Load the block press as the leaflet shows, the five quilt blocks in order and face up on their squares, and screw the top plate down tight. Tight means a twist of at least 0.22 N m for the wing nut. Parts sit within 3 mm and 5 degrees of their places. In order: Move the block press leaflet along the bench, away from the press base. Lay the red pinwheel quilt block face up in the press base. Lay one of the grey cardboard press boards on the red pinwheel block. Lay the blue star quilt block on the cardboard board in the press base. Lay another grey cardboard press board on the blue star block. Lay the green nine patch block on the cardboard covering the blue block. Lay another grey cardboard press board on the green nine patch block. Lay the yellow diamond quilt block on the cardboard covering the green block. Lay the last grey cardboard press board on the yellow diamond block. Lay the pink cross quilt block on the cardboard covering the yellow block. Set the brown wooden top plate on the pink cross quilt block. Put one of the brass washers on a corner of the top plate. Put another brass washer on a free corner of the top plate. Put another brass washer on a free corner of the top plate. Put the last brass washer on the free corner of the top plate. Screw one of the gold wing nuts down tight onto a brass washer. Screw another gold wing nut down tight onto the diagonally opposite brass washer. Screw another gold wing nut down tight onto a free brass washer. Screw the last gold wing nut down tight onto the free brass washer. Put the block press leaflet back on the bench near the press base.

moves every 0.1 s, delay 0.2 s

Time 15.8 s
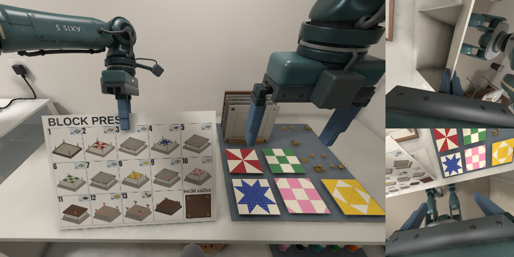C537 R535545299501600499600499500110e603517286 L455564331502587451505451413003e413506296 E500538

L500496500
L500495500
L501495500
L501494500
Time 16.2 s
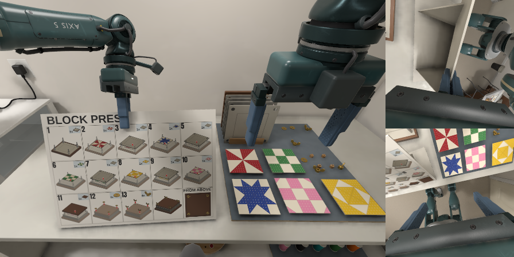C537 R535545299501600500600499500110e603517286 L455563331502587451505451413003e413505296 E500538

L500493500499500500500
L500493500
L500493500
L500493500
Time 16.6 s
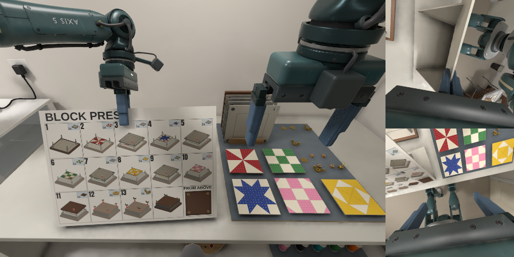C537 R535545299501600500600499500110e603517286 L455560331502587451505451413003e413505295 E500538

L500493500
L500494499
L500494499
L500496500
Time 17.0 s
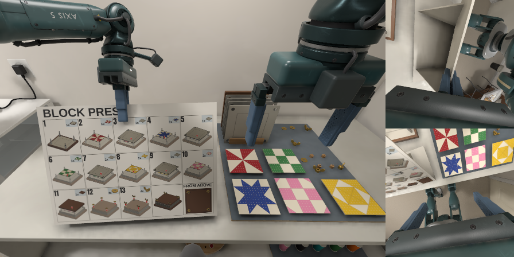C537 R535545299501600500600499500110e603517286 L455558331502587451505451413003e413504295 E500538

hold
hold
hold
E508498
E531491
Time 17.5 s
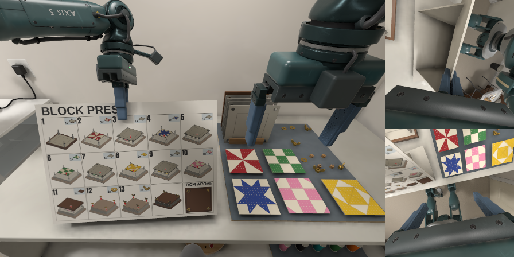C537 R535545299501600500600499500110e603517286 L455557331502587451505451413003e414504295 E500538

E563481
E596470
E620463
L500499500499500500500 E629460
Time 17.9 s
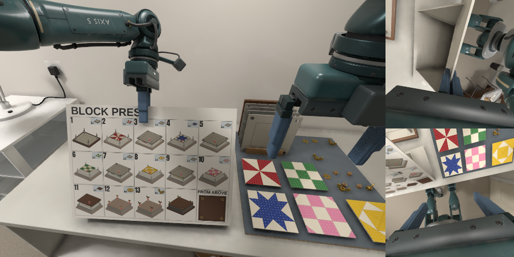C535 R546546292501600499599499484110e611518268 L472558335495587451492451413003e425505307 E509535

E622463
E599470
E564481
hold
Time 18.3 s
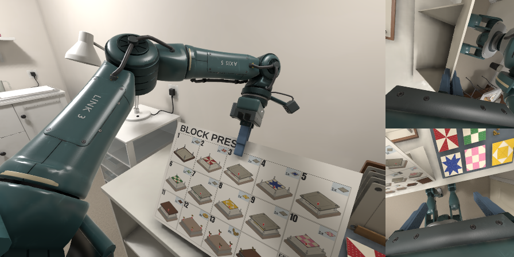C525 R573550256500600499577499436110e617522203 L530562332471587460449451429003e476509330 E539526

hold
hold
hold
hold
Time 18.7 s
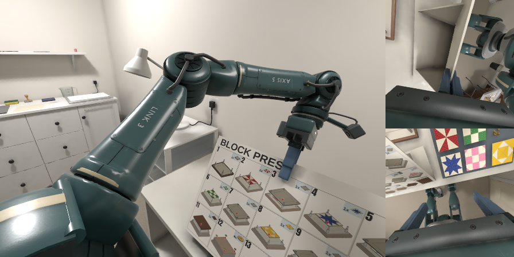C522 R577552243500600499566499425110e612523184 L547563325465587466438451438003e493510332 E548523

hold
L496499504
L492499509
L485499517
L479499523
L475499527
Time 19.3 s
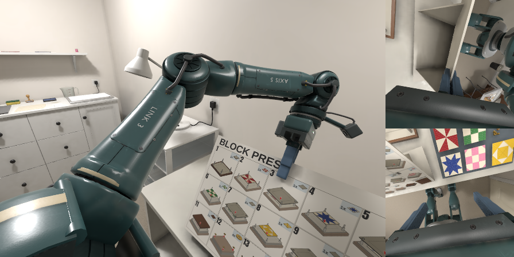C522 R577552243500600499566499425110e612523184 L546563326465587466438451439003e492510333 E549523

L473500530
L472499532
L471499534e480502507
L470498536
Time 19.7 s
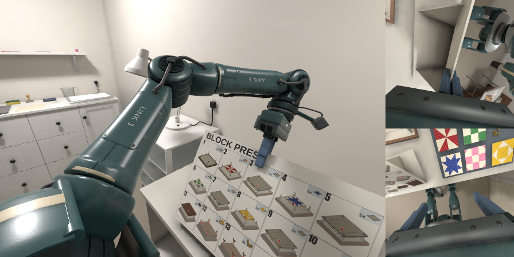C522 R577552243500600499566499425110e612523184 L536563338465587466438451439003e483512337 E549523

L471498535500499500500
L473499532499497500500
L477500527499496500500e490502502
L483501521500493501500
